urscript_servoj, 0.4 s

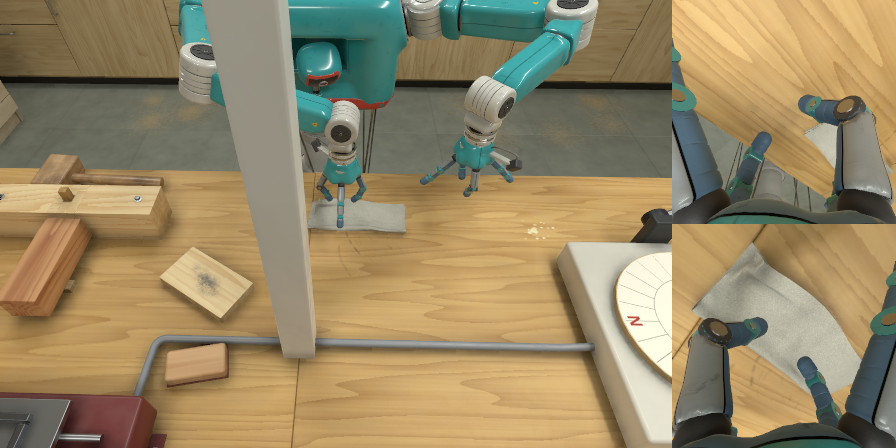R joints 96 10 -89 78 96 -74 -3, 401 75 907, 0 0 -100, 2 100 0, 42, tips 0 -28 123, 96 0 109, 0 27 123, -96 0 108. L joints 79 81 -78 113 -83 80 50, 421 348 979, 0 0 -100, 100 3 0, 39, tips 0 26 123, 96 0 108, 0 -26 123, -92 0 112. Torso joints 455. Camera 1118 84 1642, -65 -2 -76, -3 100 0
servoj([1.6760, 0.1675, -1.5565, 1.3544, 1.6739, -1.2949, -0.0551]) # right
rq_move(170) # right
set_thumb([0.000, -0.028, 0.123]) # right
set_index([0.096, 0.000, 0.109]) # right
set_middle([0.000, 0.027, 0.123]) # right
set_ring([-0.096, 0.000, 0.108]) # right
servoj([1.3835, 1.4062, -1.3667, 1.9641, -1.4536, 1.4009, 0.8718]) # left
rq_move(177) # left
set_thumb([0.000, 0.026, 0.123]) # left
set_index([0.096, 0.000, 0.108]) # left
set_middle([0.000, -0.026, 0.123]) # left
set_ring([-0.092, 0.000, 0.112]) # left
set_torso([0.455])

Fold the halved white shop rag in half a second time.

servoj([1.6577, 0.3340, -1.6080, 1.6443, 1.6197, -1.2411, 0.0609]) # right
set_ring([-0.096, 0.000, 0.109]) # right
set_middle([0.000, -0.027, 0.123]) # left
set_ring([-0.096, 0.000, 0.109]) # left
